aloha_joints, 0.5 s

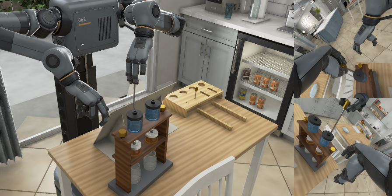R joints 39 101 -46 129 78 -42 26, 531 -285 372, 0 0 -100, 91 42 0, 73, tips 17 2 123, 28 91 124, 6 92 124, -13 40 66. L joints 80 25 -52 92 68 -77 24, 578 -140 492, 0 1 -100, -60 80 0, 9, tips 17 -35 123, 25 -60 124, 6 -59 124, -14 -43 56. Torso joints 744. Base. Camera 1259 -703 937, -64 58 -51, 66 75 3
[1.398, 0.444, -0.900, 1.603, 1.182, -1.335, 0.424, 0.09, 0.017, -0.035, 0.123, 0.025, -0.060, 0.124, 0.006, -0.059, 0.124, -0.014, -0.043, 0.056, 0.688, 1.754, -0.807, 2.255, 1.370, -0.729, 0.451, 0.76, 0.017, 0.002, 0.123, 0.028, 0.091, 0.124, 0.006, 0.092, 0.124, -0.013, 0.040, 0.066, 0.744, 0.000, 0.000, 0.000]

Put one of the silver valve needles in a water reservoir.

[1.387, 0.457, -0.903, 1.627, 1.177, -1.343, 0.428, 0.00, 0.018, -0.049, 0.119, 0.024, -0.053, 0.122, 0.006, -0.052, 0.121, -0.013, -0.043, 0.056, 0.687, 1.754, -0.807, 2.254, 1.370, -0.728, 0.450, 0.76, 0.016, 0.002, 0.123, 0.028, 0.091, 0.124, 0.006, 0.092, 0.124, -0.013, 0.040, 0.066, 0.744, 0.000, 0.000, 0.000]
